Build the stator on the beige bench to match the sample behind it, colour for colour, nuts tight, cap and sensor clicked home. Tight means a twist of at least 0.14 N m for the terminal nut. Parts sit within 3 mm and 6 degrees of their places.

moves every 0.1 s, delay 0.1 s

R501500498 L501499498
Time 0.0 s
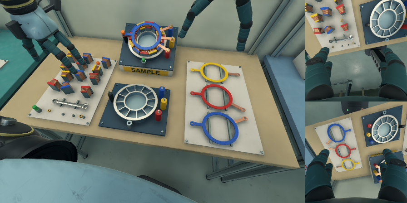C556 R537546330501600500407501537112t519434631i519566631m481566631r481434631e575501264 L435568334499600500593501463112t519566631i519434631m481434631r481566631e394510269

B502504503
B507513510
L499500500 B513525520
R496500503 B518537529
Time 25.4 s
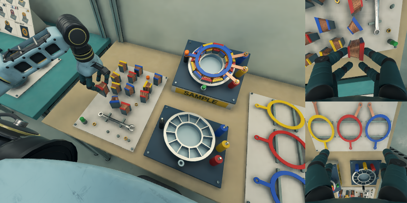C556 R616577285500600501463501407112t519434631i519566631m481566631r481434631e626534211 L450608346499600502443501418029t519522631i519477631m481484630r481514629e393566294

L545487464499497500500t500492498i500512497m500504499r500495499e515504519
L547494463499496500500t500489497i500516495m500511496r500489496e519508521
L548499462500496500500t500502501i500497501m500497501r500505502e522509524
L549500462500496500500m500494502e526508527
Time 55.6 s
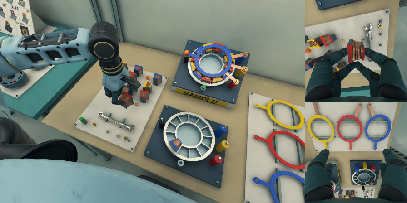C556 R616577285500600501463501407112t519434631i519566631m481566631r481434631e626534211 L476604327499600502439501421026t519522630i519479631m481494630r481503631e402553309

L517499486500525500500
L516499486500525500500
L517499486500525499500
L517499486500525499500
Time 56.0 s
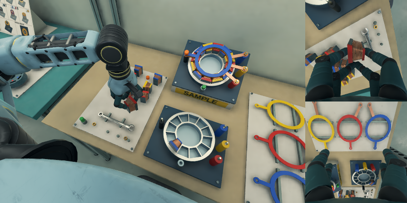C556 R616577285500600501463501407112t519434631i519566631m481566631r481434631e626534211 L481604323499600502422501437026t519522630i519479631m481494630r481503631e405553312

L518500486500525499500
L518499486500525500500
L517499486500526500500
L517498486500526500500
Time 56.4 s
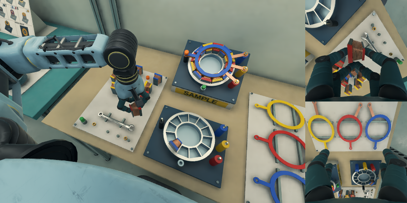C556 R616577285500600501463501407112t519434631i519566631m481566631r481434631e626534211 L487605319500600502408501460026t519522630i519479631m481494630r481503631e410555316

L517498486500525499500e518500511
L517498486499525499500e520499511
L517498486500525499500
L517498486500525500500
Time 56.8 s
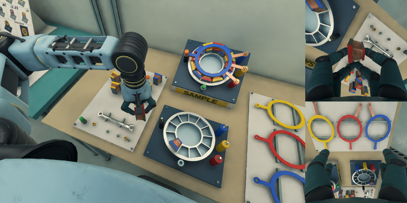C556 R616576285500600501463501407112t519434631i519566631m481566631r481434631e626534211 L493604314501600502400501490026t519522630i519479631m481494630r481503631e416554320

L518498486500525500500
L518498487500525500500
L517499487500525499500
L516499486500525499500
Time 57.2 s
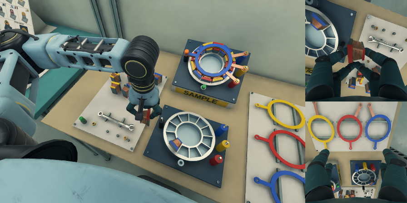C556 R616576285500600501463501407112t519434631i519566631m481566631r481434631e626534211 L498603311501600502401501514026t519522630i519479631m481494630r481503631e422555323

L516499485500525499500
L516499485500525500500
L517499485500526500500
L517499485500526500500
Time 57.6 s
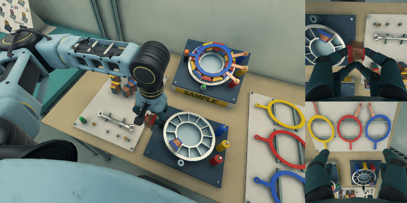C556 R616576285500600501463501407112t519434631i519566631m481566631r481434631e626534211 L504604306502600501410501543026t519522630i519479631m481494630r481503631e430556326

L517499485500525500500
L516498486500525499500
L516498486499525499500
L516498487499525499500
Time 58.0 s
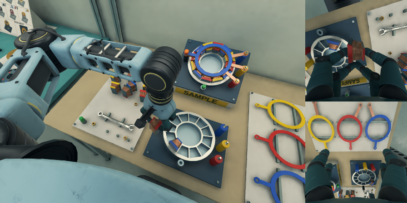C556 R616576285500600501463501407112t519434631i519566631m481566631r481434631e626534211 L509604302502600501425501566026t519522630i519479631m481494630r481503631e437556327

L516499486500525500500e523497503
L517499486500525500500
L517499486500525499500
L517499486500525499500
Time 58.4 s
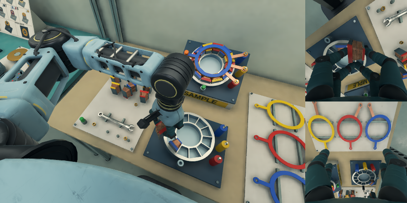C556 R616578285500600501463501407112t519434631i519566631m481566631r481434631e626534211 L515605298502600500446501584026t519522630i519479631m481494630r481503631e444557328

L516499486500525499500
L516499486500526499500
L515499487500526500500
L516499487500525500500
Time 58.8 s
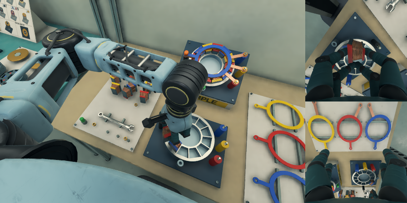C556 R616578285500600501463501407112t519434631i519566631m481566631r481434631e626534211 L520605294503600499467502595026t519522630i519479631m481494630r481503631e449557328

L516498487500525500500
L517498486500525499500
L517498486500525499500
L517498486500525499500
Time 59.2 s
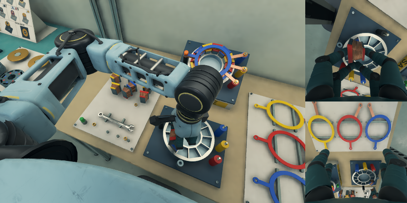C556 R616578285500600501463501407112t519434631i519566631m481566631r481434631e626534211 L526605290503600498498502600026t519522630i519479631m481494630r481503631e458557328

L516499486500525499500
L516500486500525499500
L516502486500524500500
L515507488500520500500
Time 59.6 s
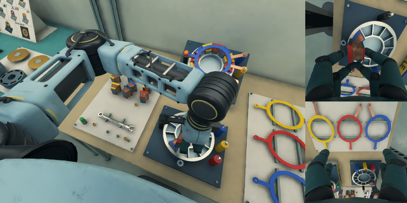C556 R615578285500600501463501407112t519434631i519566631m481566631r481434631e626534211 L531605286503600498521502598026t519522630i519479631m481494630r481503631e464557327

L513512489500516500500
L508517493
L504521496500505499500
L500523498
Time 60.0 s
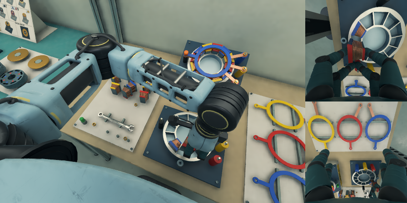C556 R615578285500600501463501407112t519434631i519566631m481566631r481434631e626534211 L535611283502600497538502593026t519522630i519479631m481494630r481503631e469559325

L498523499
L498520499
L498516499
hold
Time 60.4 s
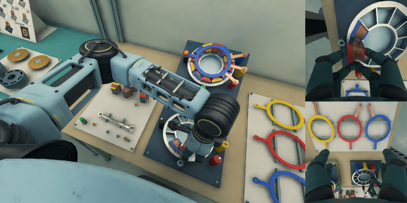C556 R615578285500600501463501407112t519434631i519566631m481566631r481434631e626534211 L535618283502600497538502592026t519522630i519479631m481494630r481503631e469562325

L499504499
hold
hold
hold
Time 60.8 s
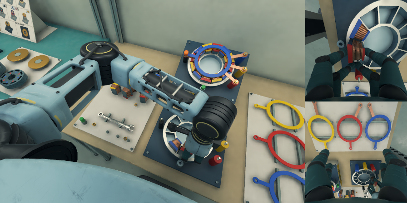C556 R615578285500600501463501407112t519434631i519566631m481566631r481434631e626534211 L535619283503600497538502592026t519522630i519479631m481494630r481503631e469563325

hold
hold
L498499500
L497499500
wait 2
L498498499500500501500
hold
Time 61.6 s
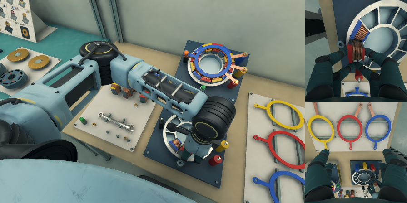C556 R615578285500600501463501407112t519434631i519566631m481566631r481434631e626534211 L534619283502600497538502592026t519522630i519479631m481494630r481503631e468563325

hold
hold
L498500499501501500500
L497502500501501501500
L497504499
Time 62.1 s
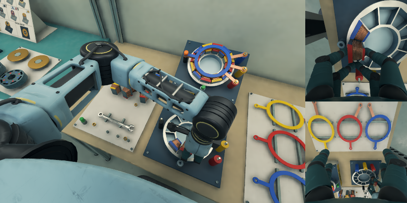C556 R615578285500600501463501407112t519434631i519566631m481566631r481434631e626534211 L534619283502600497538502592026t519522630i519479631m481494630r481503631e469563325

L498504499
L499504499
L499504499
hold
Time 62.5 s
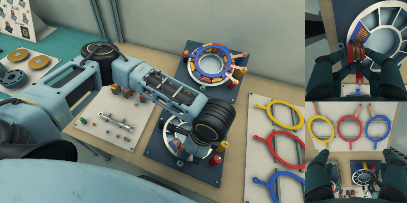C556 R615578285500600501463501407112t519434631i519566631m481566631r481434631e626534211 L534621283501600498539502592026t519522630i519479631m481494630r481503631e469564324

hold
hold
hold
L499501500
L499502500
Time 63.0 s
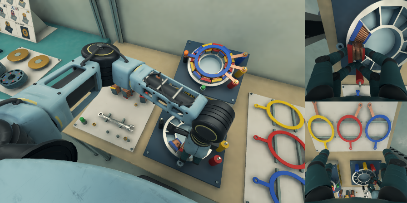C556 R615578285500600501463501407112t519434631i519566631m481566631r481434631e626534211 L534622283501600498539502592026t519522630i519479631m481494630r481503631e469564324

L499505499
L498507499501499499500
L498508499
L498508500
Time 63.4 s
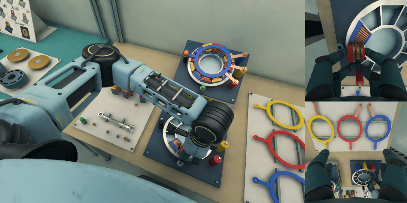C556 R615578285500600501463501407112t519434631i519566631m481566631r481434631e626534211 L534623283501600498539502592026t519522630i519479631m481494630r481503631e469565324

L499507500
L499505500
hold
hold
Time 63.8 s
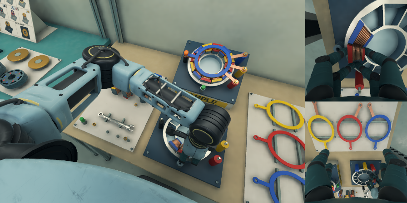C556 R615578285500600501463501407112t519434631i519566631m481566631r481434631e626534211 L534626283502600498538501593026t519522630i519479631m481494630r481503631e468566324

hold
L499501499t500481493i500530485m500527482r500472481
Lt500494498i500511497m500510495r500490495
Lt500501500i500499500m500499500r500501500
Lt500503500i500497500m500497500r500503500
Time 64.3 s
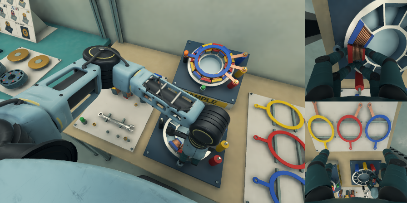C556 R615578285500600501463501407112t519434631i519566631m481566631r481434631e626534211 L534626283502600498538501593028t519522630i519479631m481493631r481504631e469566324

Lt500504500i500495500m500495500r500505500
Lt500511501i500489500m500481500r500521500
Lt500511500i500491500r500522500
L498499500t500505501i500497500m500485500
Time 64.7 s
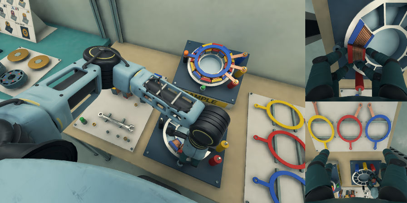C556 R615578285500600501463501407112t519434631i519566631m481566631r481434631e626534211 L534627283502600499538501593045t519532631i519471631m481479631r481519632e469566324

Lt500497500
Lt500494500
Li500500501
hold
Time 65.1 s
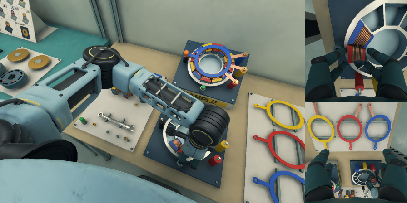C556 R615578285500600501463501407112t519434631i519566631m481566631r481434631e626534211 L534626283502600498538501593041t519529631i519471631m481472631r481528631e469566324

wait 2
L499493499
L499485499
L499475499i500500499
L497469501500499500500e500483504
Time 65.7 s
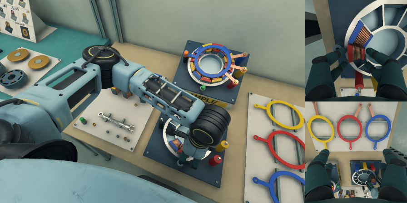C556 R615578285500600501463501407112t519434631i519566631m481566631r481434631e626534211 L534624283502600499538501593041t519528631i519471632m481472631r481528631e469565324

L494467506500494500500
L490468511500488500500
L485471515500482500500
L481474518500478500500
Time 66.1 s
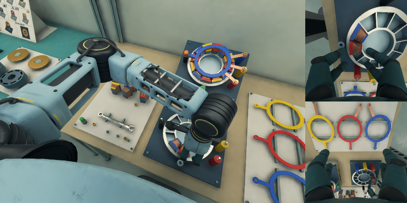C556 R615578285500600501463501407112t519434631i519566631m481566631r481434631e626534211 L533614285502600499531501595041t519528631i519472631m481472631r481528631e466560326

L478482521500476500500
L476490524500475501500
L475496526500475501500
L474499527500475501500
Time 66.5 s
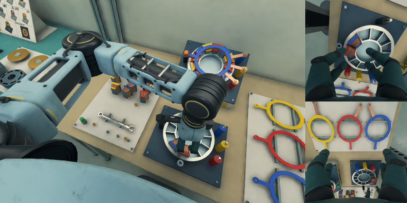C556 R615578285500600501463501407112t519434631i519566631m481566631r481434631e626534211 L526609292503600499506501600041t519528631i519472631m481472631r481528631e457558328

L474500527500475500500
L474500527500475500500
L473500528500475500500
L473500528500475501500r500501500
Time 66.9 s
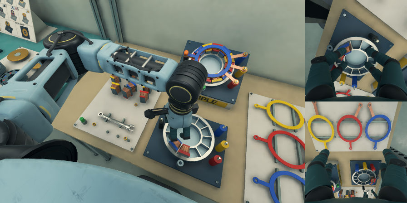C556 R616578285500600501463501407112t519434631i519566631m481566631r481434631e626534211 L520609299503600499482501598041t519528631i519472631m481472631r481528631e448558328

L473500528500475501500
L473500528500475501500
L473500528500475500500
L473500529500475500500
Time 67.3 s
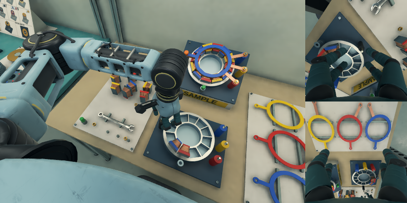C556 R616578285500600501463501407112t519434631i519566631m481566631r481434631e626534211 L511609310502600500454501589041t519528631i519472631m481472631r481529631e434558327

L473500529501475500500
L474500529501475501500
L474500528501475501500
L474499527500475501500
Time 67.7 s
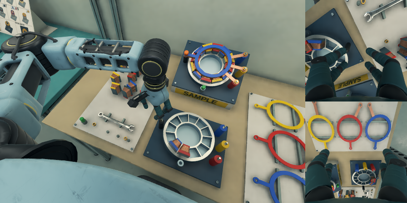C556 R616578285500600501463501407112t519434631i519566631m481566631r481434631e626534211 L504609318502600500434501575041t519528631i519472631m481472631r481529631e427558324

L474499528500475500500
L474499528500475500500t500501500i500499500m500499500
L474499528500475500500
L474499528500475500500
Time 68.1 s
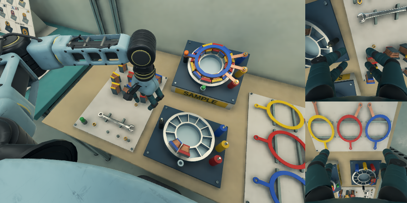C556 R616578285500600501463501407112t519434631i519566631m481566631r481434631e626534211 L496609328502600501415501552041t519529631i519471631m481472631r481529631e418557321

L474500528500474501500e482494491
L475500527500474501500
L474500527500475501500
L474500527501475500500
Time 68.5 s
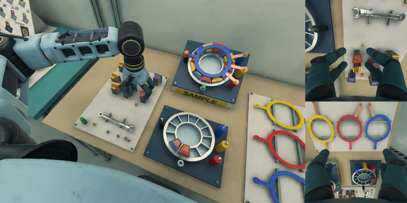C556 R616577285500600501463501407112t519434631i519566631m481566631r481434631e626534211 L488609337501600500404501526042t519529631i519471631m481471631r481529631e413555318

L474500528501475500500
L474500528501475500500
L474499528500475500500
L474499528500475500500
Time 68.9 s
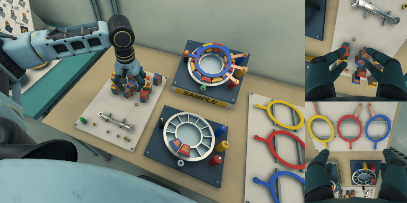C556 R616577285500600501463501407112t519434631i519566631m481566631r481434631e626534211 L480609346501600501400501500042t519529631i519471631m481471631r481529631e409554315

L474500529500475500500
L475500528501475501500
L475500528501475501500
L474500528501475501500
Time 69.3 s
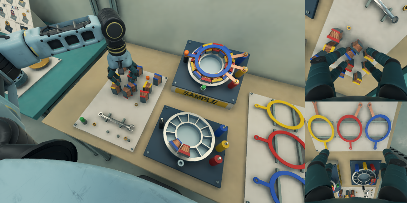C556 R616577285500600501463501407112t519434631i519566631m481566631r481434631e626534211 L472609355501600501404501473042t519529631i519471631m481471631r481529631e407554314

L474500528500475500500
L474500528500475500500
L474500528500475500500
L474500527501475500500
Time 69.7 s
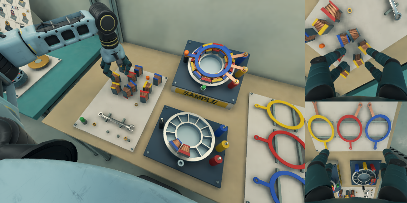C556 R616577285500600501463501407112t519434631i519566631m481566631r481434631e626534211 L465609363500600500413500451042t519529631i519471631m481471631r481529631e407554313

L475502525501476500500
L477505523501477500500
L480511521501480500500
L483516519501482500500
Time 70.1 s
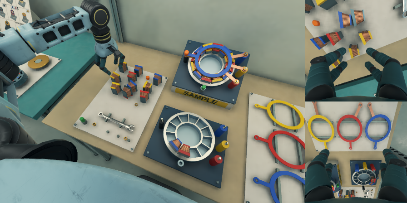C556 R616577285500600501463501407112t519434631i519566631m481566631r481434631e626534211 L458609371500600500429500430042t519529631i519471631m481471631r481529631e407554313

L487517515501486500500
L490515510500490500500
L494509505500494501500
L497504502
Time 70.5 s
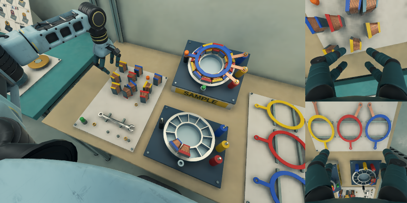C556 R616577285500600501463501407112t519434631i519566631m481566631r481434631e626534210 L453615377500600500442500418043t519529631i519471631m481471631r481529631e408556314

Le501497501
L499500499501500500500
hold
hold
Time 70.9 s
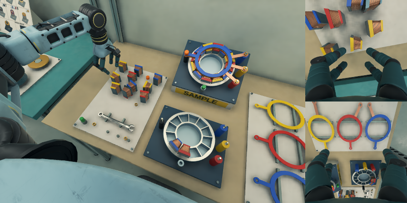C556 R616577285500600501463501407112t519434631i519566631m481566631r481434631e626534211 L452615378499600501444500417043t519529631i519471631m481471631r481529631e408555314

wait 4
L501499499
hold
hold
hold
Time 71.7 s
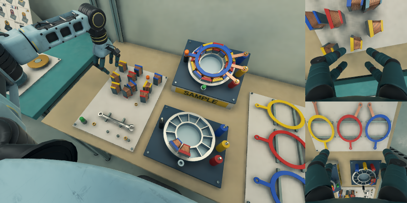C556 R616577285500600501463501407112t519434631i519566631m481566631r481434631e626534211 L453615378500600501444501417043t519529631i519471631m481471631r481529631e408555314

L500504499
L500509499
L499515499
L499518498
L499519498
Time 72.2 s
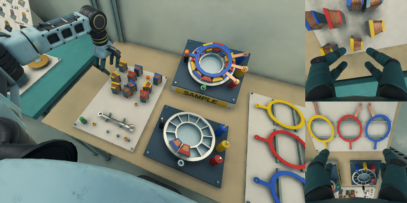C556 R616577285500600501463501407112t519434631i519566631m481566631r481434631e626534211 L453618378500600501444501417043t519529631i519471631m481471631r481529631e409556315

L500518498
L500518499
L500517500
L499514500
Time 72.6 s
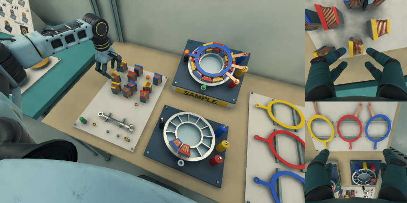C556 R616577285500600501463501407112t519434631i519566631m481566631r481434631e626534211 L453623377500600501443500417043t519529631i519471631m481471631r481529631e409557315

L500511499
hold
hold
hold
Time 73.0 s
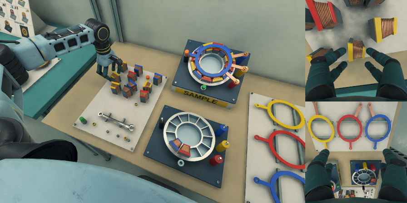C556 R616577285500600501463501407112t519434631i519566631m481566631r481434631e626534211 L453627378500600501444501417043t519529631i519471631m481471631r481529631e410559315

hold
Lt500495500i500504500m500505500r500495500
hold
Li500504500m500505500r500495500
Lt500495500i500504500m500505500r500495500
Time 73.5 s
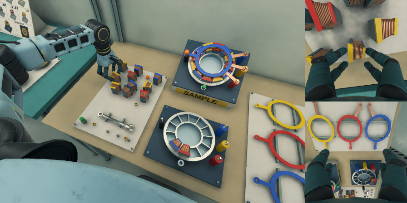C556 R616577285500600501463501407112t519434631i519566631m481566631r481434631e626534211 L453628377500600501444501417036t519525631i519474631m481475631r481525631e410559315

Li500504500m500505500r500495500
Lt500501500i500504500m500505500r500495500
Lt500502500i500499500m500505500r500495500
Lm500505500r500495500
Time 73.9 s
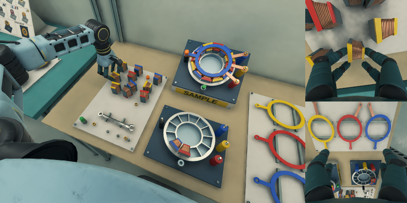C556 R616577285500600501463501407112t519434631i519566631m481566631r481434631e626534211 L453628377500600501444501417031t519523631i519476631m481479631r481521631e410559315

Lm500505500r500495500
Lm500505500r500495500
Lm500505500r500495500
Lm500505500r500495500
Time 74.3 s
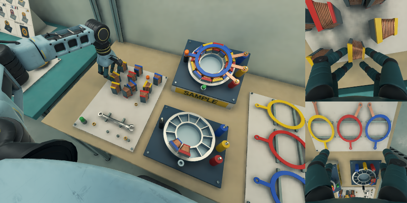C556 R616577285500600501463501407112t519434631i519566631m481566631r481434631e626534211 L453628377500600501444501417034t519525631i519475631m481485631r481515631e410559315

Lm500505500r500495500
Lm500505500r500495500
Lm500505500r500495500
Lm500505500r500495500
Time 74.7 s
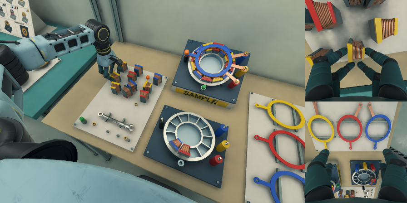C556 R616577285500600501463501407112t519434631i519566631m481566631r481434631e626534211 L453628377500600501444501417034t519525631i519475631m481491631r481509631e410559315

Lt500499500i500501500m500501500r500499500
Lt500489497i500516496m500514493r500485493
Lt500495500i500504500m500503499r500497499
Lt500499500m500503499r500497499
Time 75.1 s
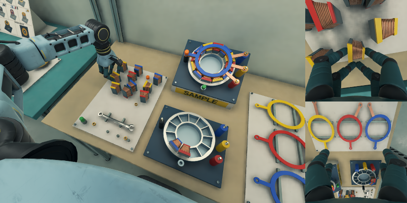C556 R616577285500600501463501407112t519434631i519566631m481566631r481434631e626534211 L453628377500600501444501417029t519522631i519478631m481494631r481506631e410559315

Lt500489497i500517495m500517492r500483491
Lt500479491i500531485m500530480r500470479
L499497499t500474488i500538479m500535473r500465472
L500494499
L500490499m500535473r500465473
L500486499
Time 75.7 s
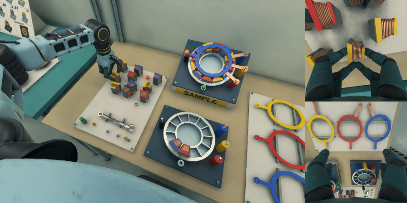C556 R616577285500600501463501407112t519434631i519566631m481566631r481434631e626534210 L453627377500600501443501417026t519521630i519478631m481495630r481505630e409558314

L500483499
L500482499
L500484499
L500487498
